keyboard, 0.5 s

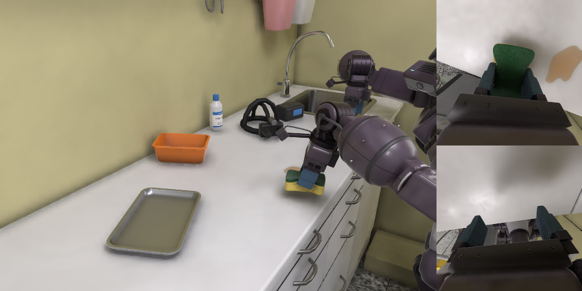R 484 410 1270, 0 100 0, 55 0 83, 94. L 226 442 839, -27 96 8, 29 0 96, 48. Camera 1358, 0 39 92, 100 0 0

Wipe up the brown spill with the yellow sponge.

L> d22 f34 w68 x2
